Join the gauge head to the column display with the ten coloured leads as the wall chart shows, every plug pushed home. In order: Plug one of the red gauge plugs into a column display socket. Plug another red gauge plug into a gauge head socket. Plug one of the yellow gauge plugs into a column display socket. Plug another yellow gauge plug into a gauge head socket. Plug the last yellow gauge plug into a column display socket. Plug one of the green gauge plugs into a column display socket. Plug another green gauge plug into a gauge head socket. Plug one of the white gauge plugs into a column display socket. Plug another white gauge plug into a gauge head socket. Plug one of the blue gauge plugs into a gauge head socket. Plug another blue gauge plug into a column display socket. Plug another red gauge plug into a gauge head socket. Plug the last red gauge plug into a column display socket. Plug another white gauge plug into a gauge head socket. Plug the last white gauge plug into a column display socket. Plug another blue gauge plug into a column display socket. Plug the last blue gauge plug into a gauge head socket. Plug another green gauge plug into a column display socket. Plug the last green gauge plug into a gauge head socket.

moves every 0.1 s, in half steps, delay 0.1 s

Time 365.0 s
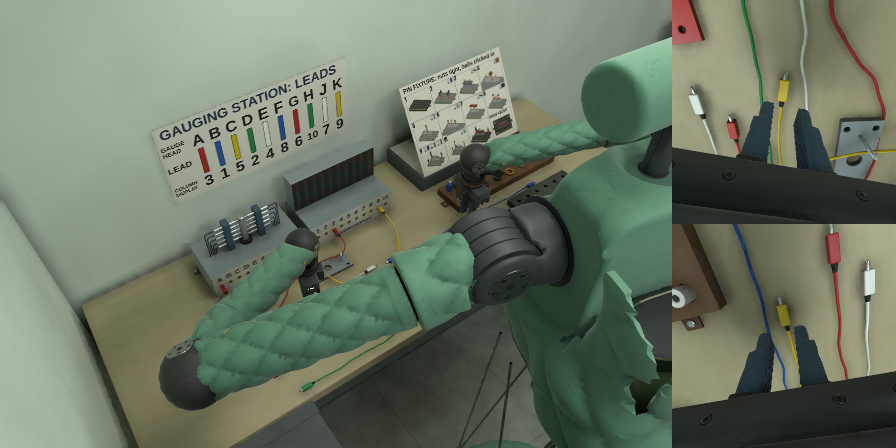C546 R579821559501600500549500413022e702736556 L460821483499600501471499596022e423721371

R504500499
hold
hold
hold
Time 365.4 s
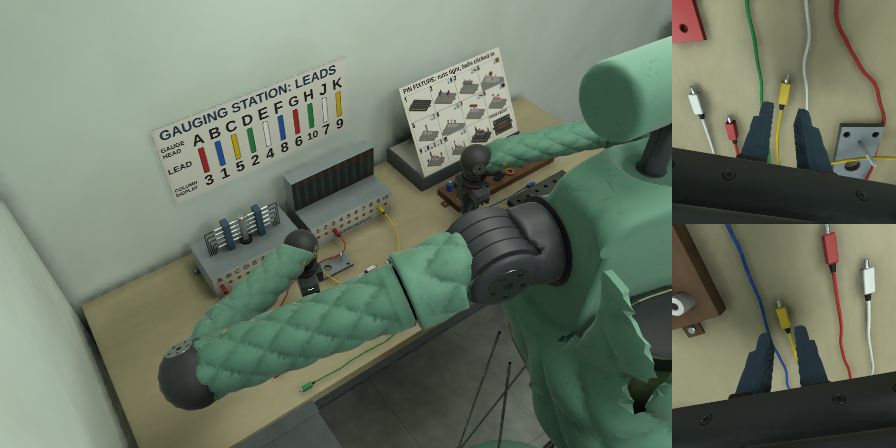C546 R580821559501600500548500412022e703736555 L459822483500600500470500595022e423721371

hold
hold
R502498499
hold
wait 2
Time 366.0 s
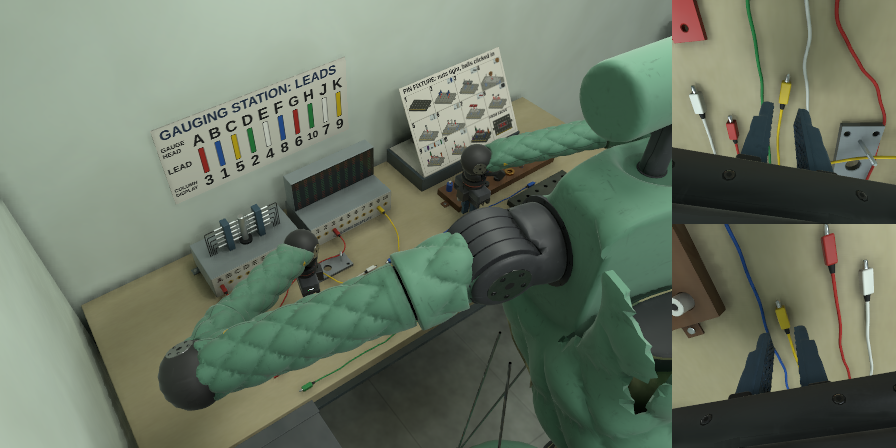C546 R580821559501600500548500412022e703736555 L459822483500600500470500595022e423721371

Le497500512
Le494492517
L502496499e493490519
Le494492517
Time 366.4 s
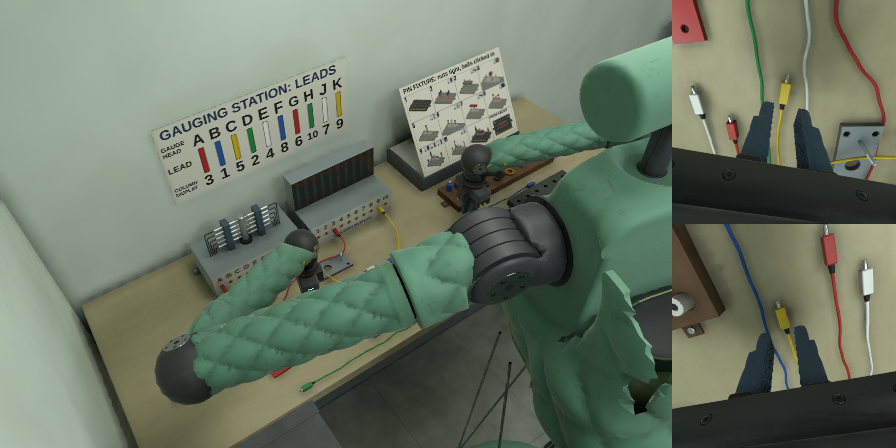C546 R580821559501600500548500412022e703737555 L460822483499600500470500595022e422718373

R502496499 Le494490517
Le494492515
Le496496516
Le496496516
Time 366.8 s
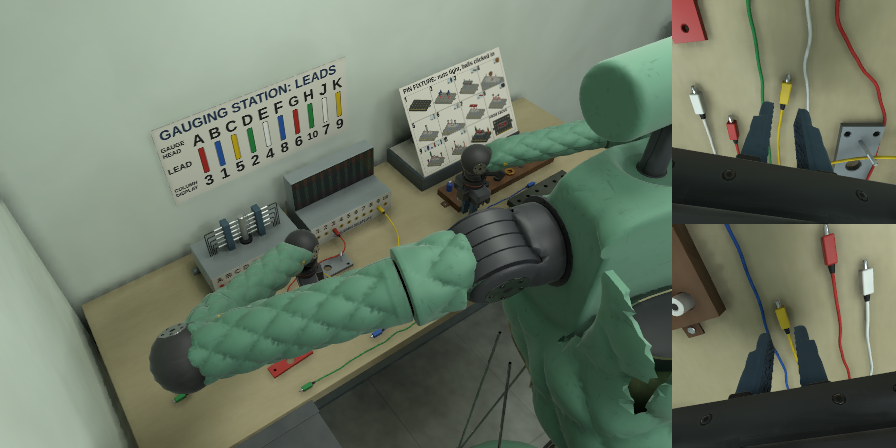C546 R580821559501600500548500412022e703736555 L460822483499600500470500595022e420713375

hold
Le496496516
hold
Le496496516
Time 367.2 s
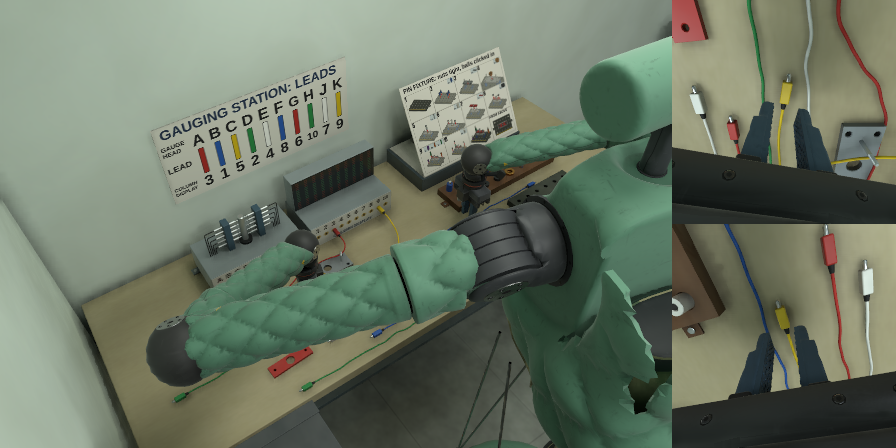C546 R580821559501600500548500412022e703736555 L459822483499600500470500595022e419710377

Le495494519
hold
Le497498514
hold
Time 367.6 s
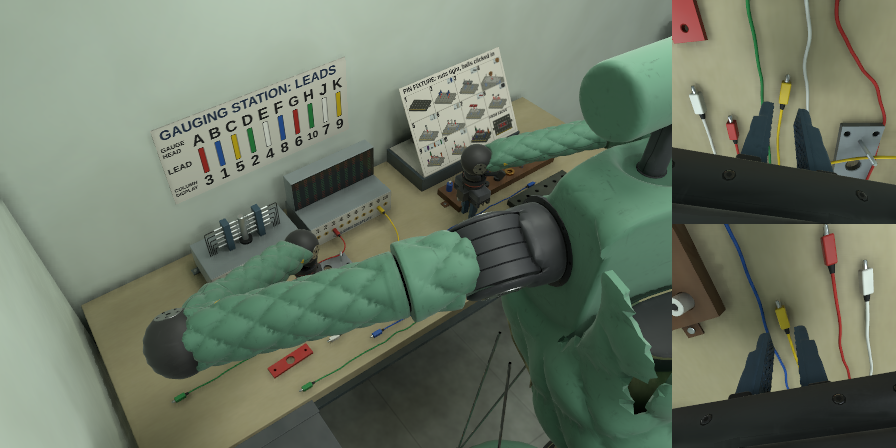C546 R580821559501600500548500412022e703736555 L460822483499600500470500595022e418708379

Le496494516
hold
hold
hold
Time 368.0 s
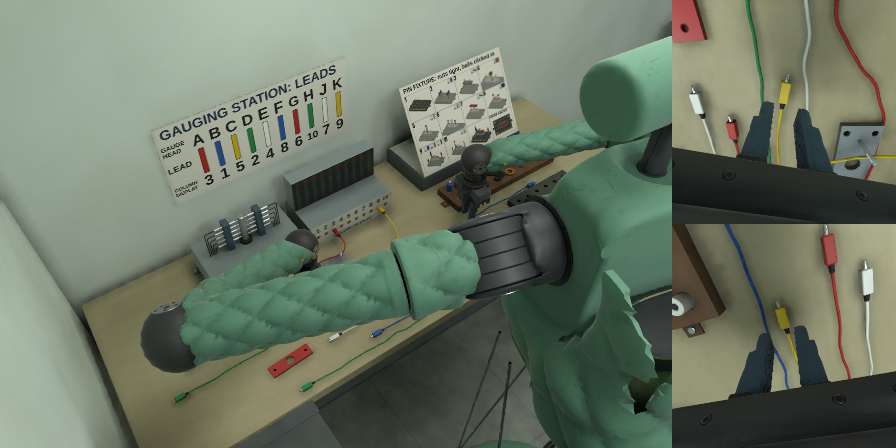C546 R580821559501600500548500412022e703736555 L460822483499600500470500595022e418706380

hold
R501514496500498500500 L501512496500494500500
R501532496 L499530496500488500500
R503546497500498500500 L499544496500488500500
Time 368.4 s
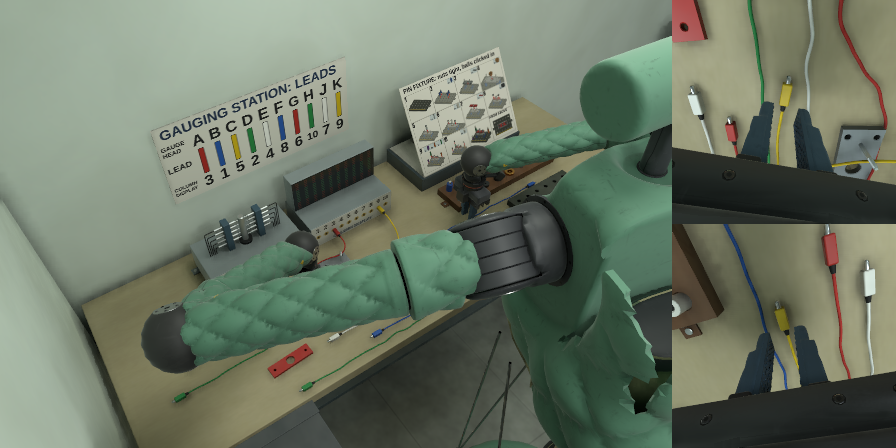C546 R580825559501600500548499413022e702738555 L459825482500600500466500594022e418707381

R502548499 L500546498502492500500
R502544499502498500500 L502540499
R502530500 L503528497
R502518500 L504516499
